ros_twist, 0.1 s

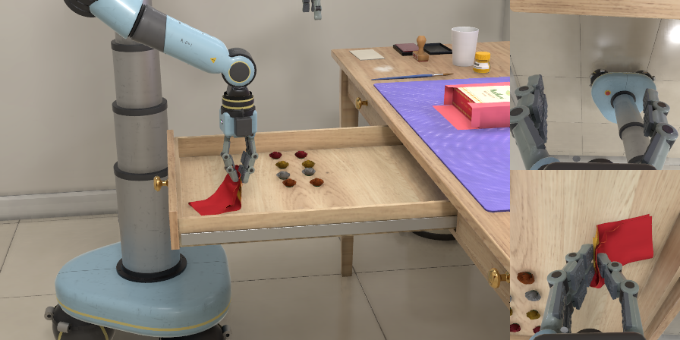R 213 -527 719, -2 0 -100, -98 -18 2, 3. L 501 241 896, 0 0 -100, 0 -100 0, 104. Camera 91 -2151 1355, 9 93 -36, 99 -10 -2

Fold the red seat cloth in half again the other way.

right_twist: {linear: {x: -0.087, y: -0.007, z: -0.024}, angular: {x: 0.00, y: 0.00, z: 0.18}}
right_gripper: {position: 0.000}
left_twist: {linear: {x: 0.000, y: 0.000, z: 0.000}, angular: {x: 0.00, y: 0.00, z: 0.00}}
left_gripper: {position: 0.104}
